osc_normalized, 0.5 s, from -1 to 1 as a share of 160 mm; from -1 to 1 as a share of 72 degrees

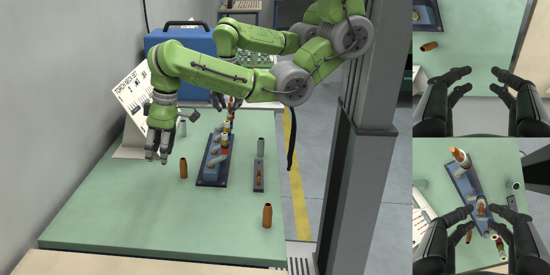R 321 -54 188, -1 0 -100, -94 35 0, 26, tips 18 -21 146, 18 21 146, -18 21 146, -18 -20 146. L 469 305 199, 17 0 -99, 0 100 0, 34, tips 18 25 147, 18 -25 146, -18 -25 146, -18 25 146. Base. Camera 230 1089 652, 13 -88 -45, -99 -13 -3

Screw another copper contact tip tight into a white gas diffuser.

[-0.070, 0.007, -0.001, -0.001, -0.004, 0.499, 0.59, 0.000, 0.000, 0.000, 0.000, 0.000, 0.000, 0.000, 0.000, 0.000, 0.000, 0.000, 0.000, 0.000, 0.000, 0.000, 0.000, 0.000, 0.000, 0.46, 0.000, 0.000, 0.000, 0.000, 0.000, 0.000, 0.000, 0.000, 0.000, 0.000, 0.000, 0.000, 0.000, 0.000, 0.000]
